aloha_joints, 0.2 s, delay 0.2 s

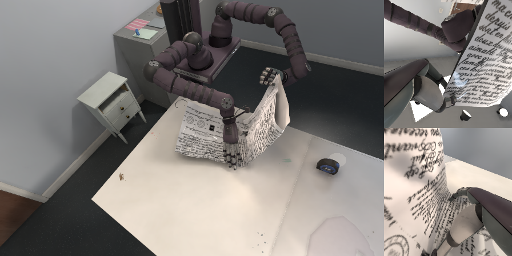R joints -87 -58 -102 110 50 -57 -65, 534 -536 902, 41 8 -91, 30 -95 5, 114, tips 19 -44 126, 21 118 137, 4 171 116, -18 161 111, -41 136 96. L joints -12 83 36 52 73 75 130, 570 -368 1194, 35 -76 56, 93 33 -13, 0, tips 14 -30 141, 15 -44 142, 7 -37 66, -9 -37 58, -23 -36 52. Torso joints 594. Camera 664 -994 1754, -40 42 -81, 83 54 -13
[-0.208, 1.450, 0.627, 0.905, 1.268, 1.301, 2.273, 0.00, 0.014, -0.030, 0.141, 0.015, -0.044, 0.142, 0.007, -0.037, 0.066, -0.009, -0.037, 0.058, -0.023, -0.036, 0.052, -1.518, -1.012, -1.777, 1.912, 0.874, -1.001, -1.126, 1.00, 0.019, -0.044, 0.126, 0.021, 0.118, 0.137, 0.004, 0.171, 0.116, -0.018, 0.161, 0.111, -0.041, 0.136, 0.096, 0.594]

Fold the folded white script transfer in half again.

[-0.257, 1.388, 0.598, 0.944, 1.214, 1.254, 2.198, 0.00, 0.016, -0.044, 0.137, 0.017, -0.031, 0.136, 0.007, -0.037, 0.066, -0.009, -0.037, 0.058, -0.023, -0.036, 0.052, -1.547, -1.061, -1.777, 1.860, 0.853, -0.986, -1.137, 1.00, 0.017, -0.043, 0.127, 0.023, 0.111, 0.141, 0.004, 0.171, 0.116, -0.018, 0.161, 0.111, -0.041, 0.136, 0.096, 0.594]
